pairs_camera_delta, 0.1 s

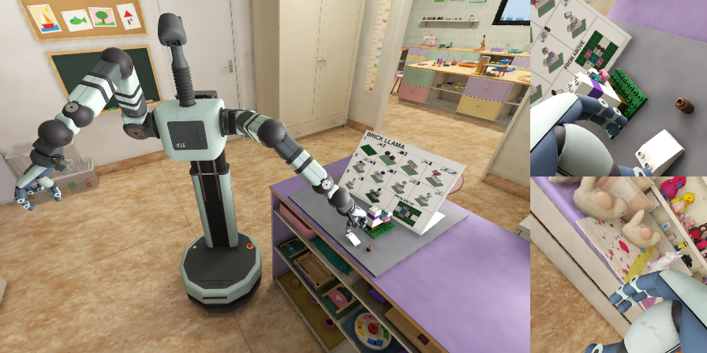R -613 70 691, 2 83 55, -87 29 -40, 47, tips 13 9 104, 20 69 105, 5 69 105, -8 34 55. L 332 193 925, 3 83 55, -87 29 -39, 48, tips 12 -9 105, 20 -70 106, 6 -69 105, -8 -34 55. Base. Camera 752, -3 -84 -55

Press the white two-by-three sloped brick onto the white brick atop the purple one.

R: position x=+0 y=+0 z=+0 grip=+1 thumb thumb_x=+0 thumb_y=+0 thumb_z=+0 index index_x=+0 index_y=+0 index_z=+0 middle middle_x=+0 middle_y=+1 middle_z=+0 ring ring_x=+0 ring_y=+0 ring_z=+0 | L: position x=+0 y=+6 z=+5 rotation rx=+0.0 ry=-0.5 rz=-0.2 thumb thumb_x=+0 thumb_y=+0 thumb_z=-1 index index_x=+0 index_y=+0 index_z=+0 middle middle_x=+0 middle_y=+0 middle_z=+0 ring ring_x=+0 ring_y=+0 ring_z=+0 | base forward=+0 left=+0 turn_left=+0.0
